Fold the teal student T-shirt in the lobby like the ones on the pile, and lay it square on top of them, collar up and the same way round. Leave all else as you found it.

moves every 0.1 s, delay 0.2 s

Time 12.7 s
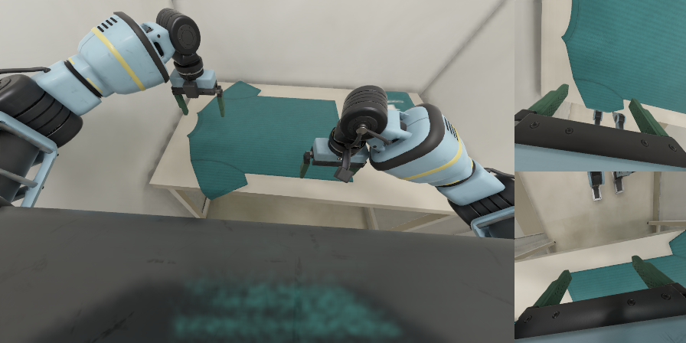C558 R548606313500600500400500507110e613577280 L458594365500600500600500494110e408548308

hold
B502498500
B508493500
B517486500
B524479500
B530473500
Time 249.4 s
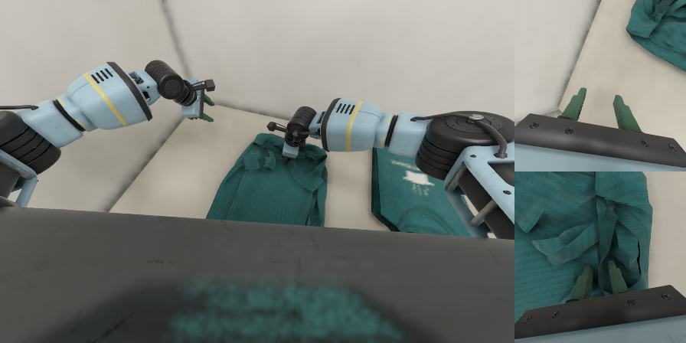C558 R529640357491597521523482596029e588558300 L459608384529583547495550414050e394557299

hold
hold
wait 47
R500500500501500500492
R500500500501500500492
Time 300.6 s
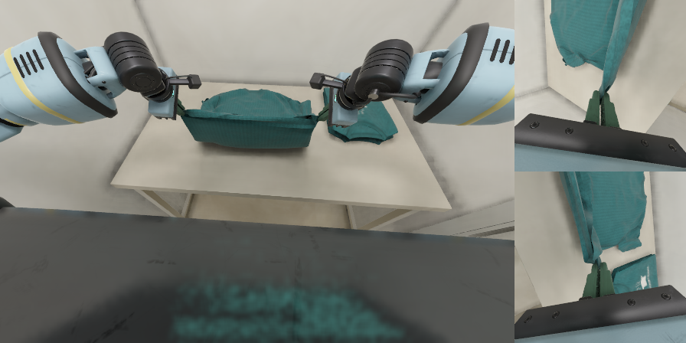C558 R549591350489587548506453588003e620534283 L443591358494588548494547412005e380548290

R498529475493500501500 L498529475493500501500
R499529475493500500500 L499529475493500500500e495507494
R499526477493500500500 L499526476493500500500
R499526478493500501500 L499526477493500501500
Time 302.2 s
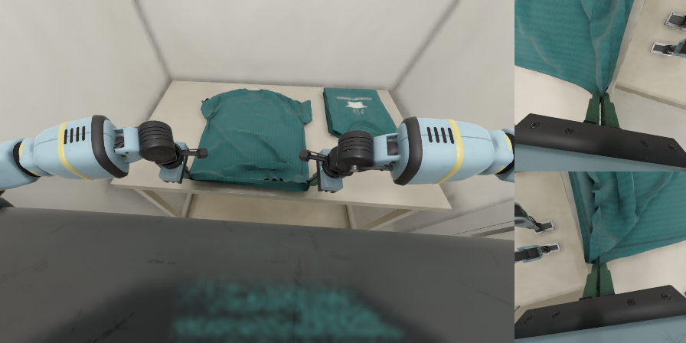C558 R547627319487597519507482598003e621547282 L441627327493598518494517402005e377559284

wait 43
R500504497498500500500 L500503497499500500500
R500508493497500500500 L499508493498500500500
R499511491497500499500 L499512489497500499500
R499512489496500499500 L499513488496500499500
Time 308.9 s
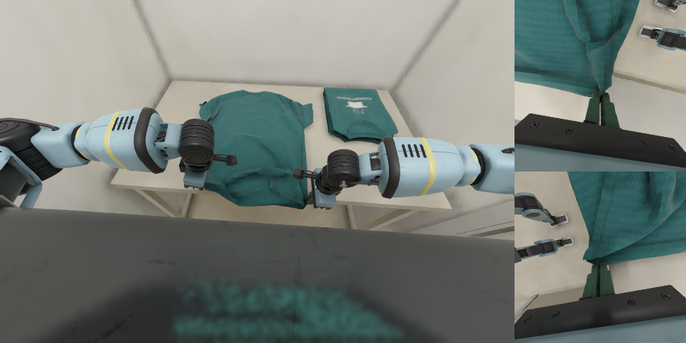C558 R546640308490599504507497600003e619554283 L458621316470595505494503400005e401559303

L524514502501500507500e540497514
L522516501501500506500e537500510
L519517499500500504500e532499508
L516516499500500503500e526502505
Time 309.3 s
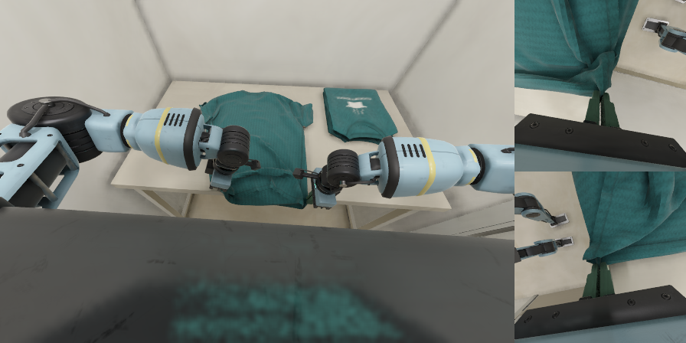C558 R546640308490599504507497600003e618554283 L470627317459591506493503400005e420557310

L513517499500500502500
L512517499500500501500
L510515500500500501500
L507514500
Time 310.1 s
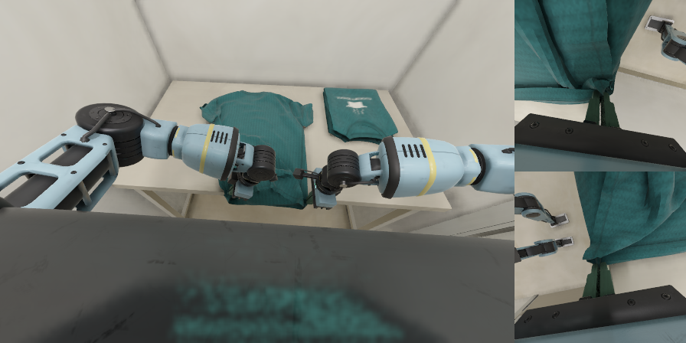C558 R546640308490599504507497600003e619554283 L479638316454588506493503400005e432562311

hold
L500501500
hold
L500501500
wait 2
L496498499500500499500
L491495498500500497500
L487494499500500496500
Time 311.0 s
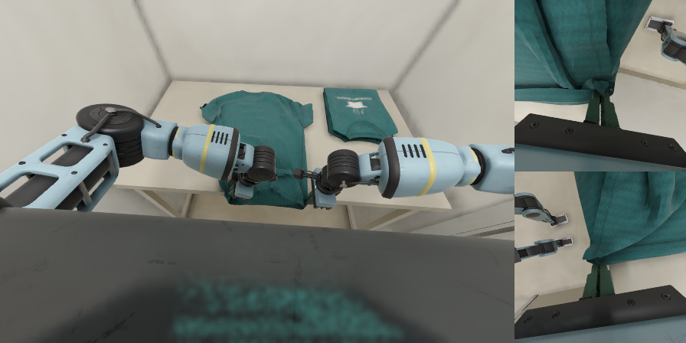C558 R546640308490599504507497600003e619554283 L479638316454589506493503400005e431562310

L484494499500500495500
L483493499500500494500
L481493499500500494500
L480494499499501494500
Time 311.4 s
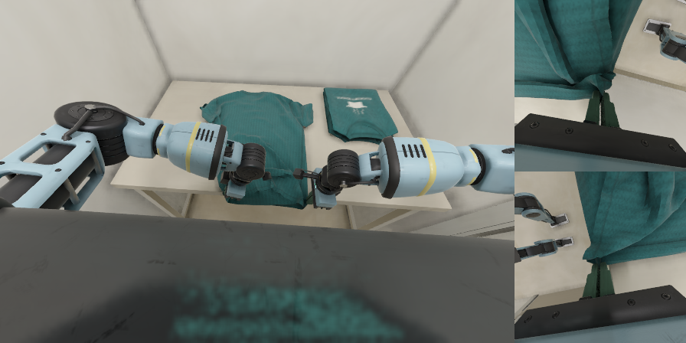C558 R546640308490599504507497600003e619554283 L473636315460592506494504400005e420560309

L478496498499500494500
L478498498499500493500e466492489
L477500499499500493500
L477501499500500493500
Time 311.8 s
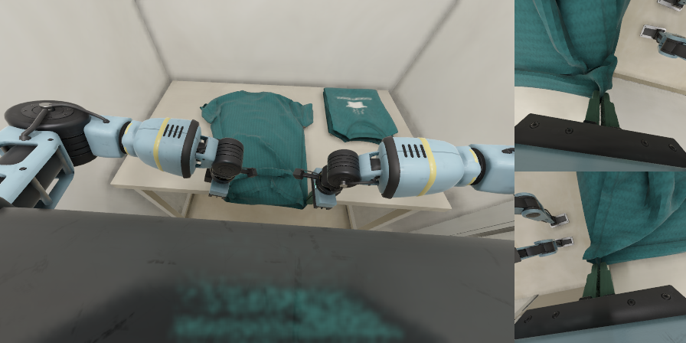C558 R546640308490599504507497600003e619554283 L464633315469595505493503400005e405557305

L477503499500500494500
L477504499499500494500
L477505499499500494500
L479506499500501494500
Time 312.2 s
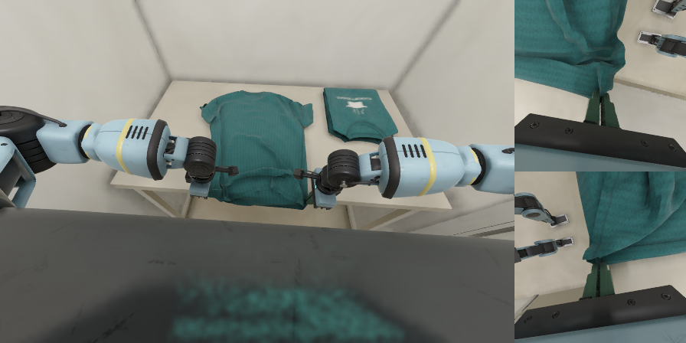C558 R546640308490599504507497600003e619554283 L454634314479598505493504400005e391555298

L480507498500501495500
L481508499499500496500
L483509499499500496500
L486508499500500496500
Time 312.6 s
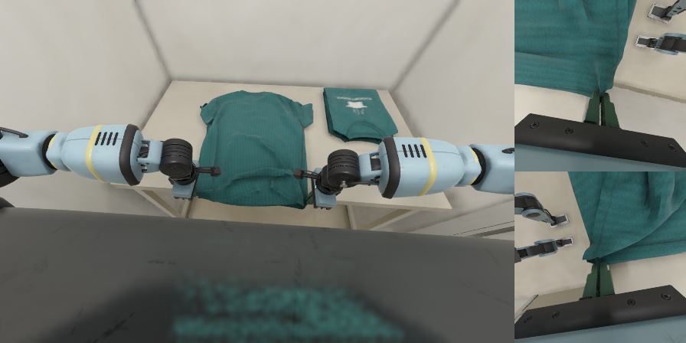C558 R546640308490599504507497600003e619554283 L444637314488599504493504400005e381555289

R500500500500500500514 L489506500500500497500
R500500500500500500511 L493504500500500498500
hold
hold
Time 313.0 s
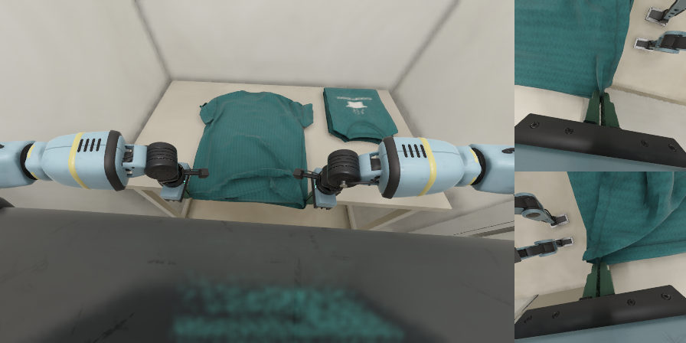C558 R546640308490599504507497600013e619554283 L439640314493600504493503400005e376556284

R500500500500500500514
R503499500
R506497500500500500514
R510489501501500500500
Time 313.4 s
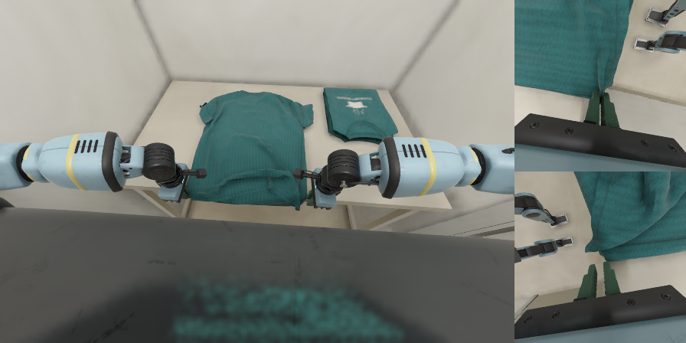C558 R546640308490599504507497600023e619554283 L438640314493600504493503400005e376556284

R513481503502500500503e511485492
R514476507502500500500
R513474511502500500500
R509475516502500500500
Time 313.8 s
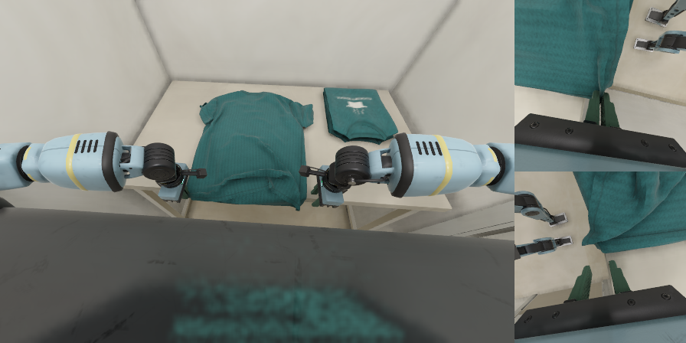C558 R551634309490599506507495600033e624549279 L438640314493600504493503400005e376556284

R503477520502500500500
R497480526503500501500
R494482531503500501500
R491486534503500501500
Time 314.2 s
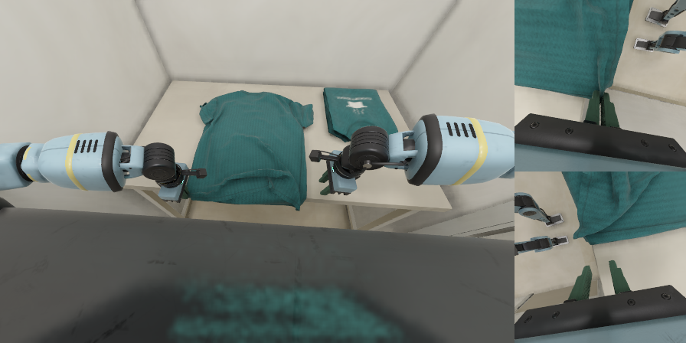C558 R554623317489599510507491599033e624544279 L438640314493600504493504400005e376556284

R487489535503500501500e483494516
R485493533502500501500e480495517
R486496528502500501500
R492499516
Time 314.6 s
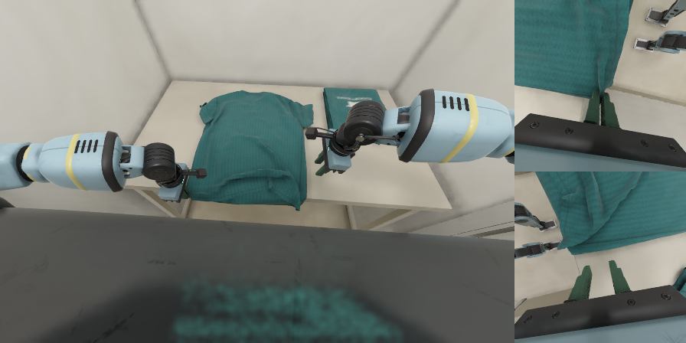C558 R549617332487598514507487599033e617542285 L438640314493600504493503400005e376555284

hold
hold
hold
R488500495499500499504
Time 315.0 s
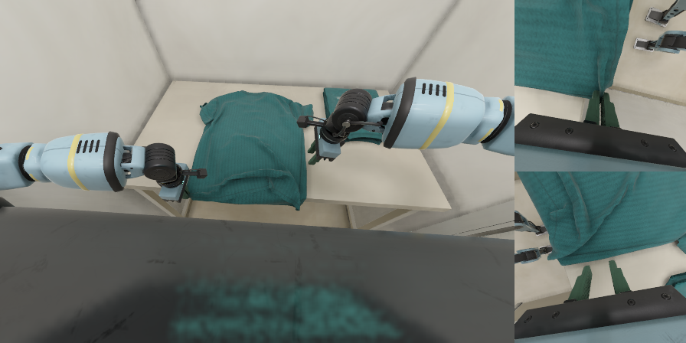C558 R546617338487598515507486599033e615542288 L438641314493600504493503400005e376556284

R476502490498500499503
R469504487497500499500
R466505486496500498500
R465507485496500498500
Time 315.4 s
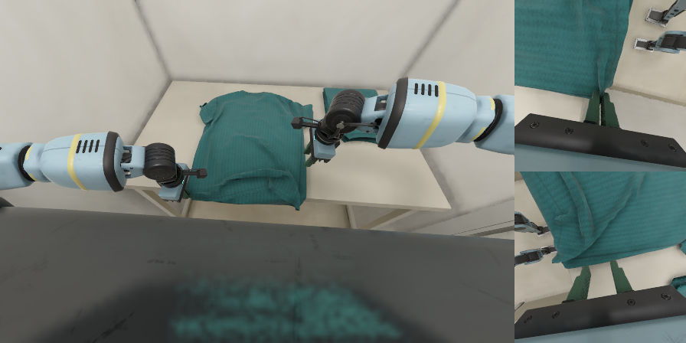C558 R540618335488598513507488599036e609543291 L438641314493600504493503400005e376556284

R465511484496500498503
R468514485495500498500e471506514
R471515487495500498500
R477516489496500499500
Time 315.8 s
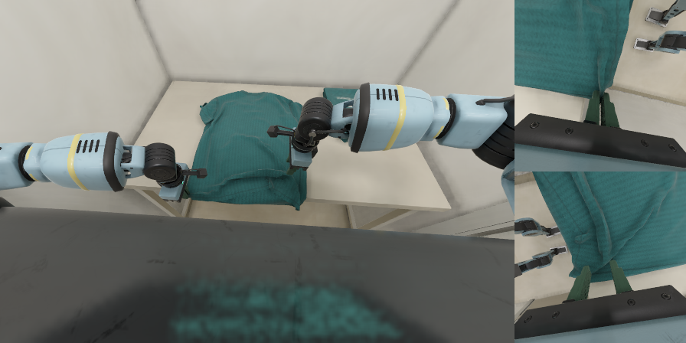C558 R524621328491599506507494600039e596546298 L438641314493600504493503400005e376556285

R482519490497500499500
R487524493
R490527495500500500504
R494527497
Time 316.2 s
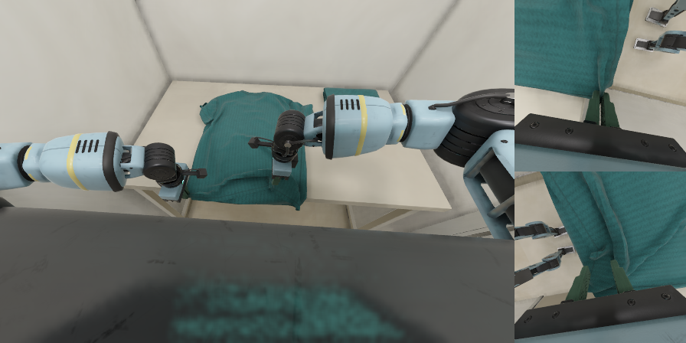C558 R515629323493600501507500600039e587551301 L438640314493600504493504400005e376556284

R497524498500500500497
R499514498
hold
R500500500
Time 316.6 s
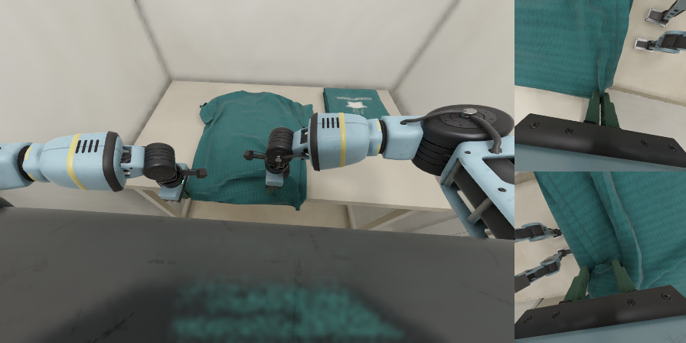C558 R512640322493600500507500600040e584557301 L438640314493600504493503400005e376556284

R500500500500500501487
hold
R500500500500500500500
hold
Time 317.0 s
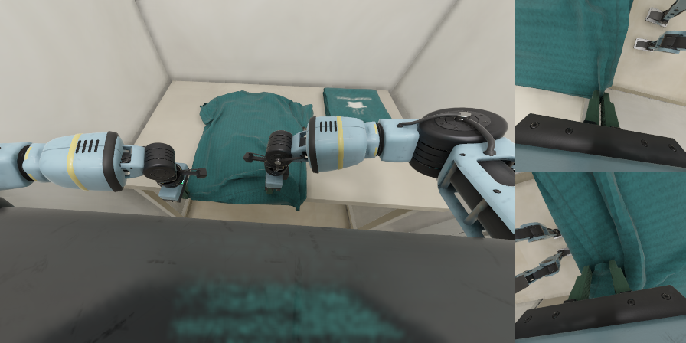C558 R512641322493600501507500600027e585557301 L438640314493600504493503400005e376556284

hold
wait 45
R500500500500500500490
R500500500500500500490
R500500500500500500490
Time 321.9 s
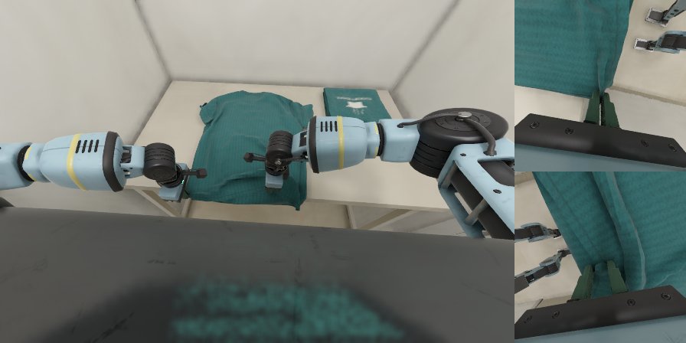C558 R512641322493600501507500600026e585557301 L438640314493600504493503400005e376556284

R500500500500500500496
hold
hold
R500500500500500500494
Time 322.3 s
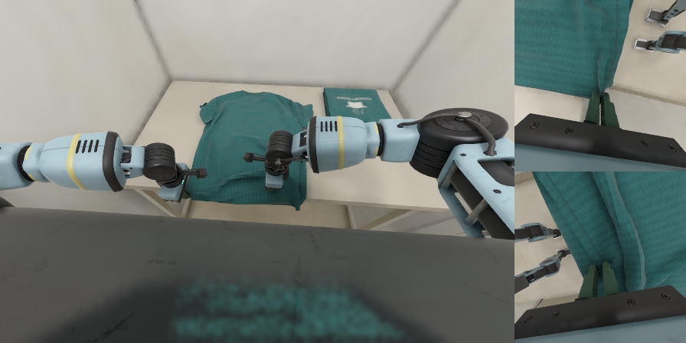C558 R512641322493600501507500600013e585557301 L438640314493600504493503400005e376556284

R500500500500500500494
hold
R500500500500500500495
hold
